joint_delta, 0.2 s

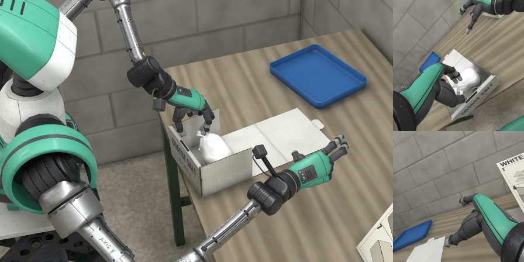R joints 35 44 -26 94 55 -13 54, 675 -204 157, 54 77 -34, 82 -40 40, 96, tips 15 -12 123, 24 106 124, 6 106 125, -10 41 66, -21 39 59. L joints 130 25 -109 124 73 -71 97, 415 -24 152, 0 0 -100, -99 13 0, 35, tips 15 -22 125, 24 -72 125, 6 -72 125, -10 -40 66, -21 -39 59. Torso joints 231. Base. Camera 81 -1234 1253, 20 72 -66, 95 -32 -5

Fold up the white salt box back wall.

R501498500498498499500500t500500500i500500500m500501500r500500500l500500500 L500502499500500501498501t500499500i500500500m500500500r500500500l500500500 B486471555
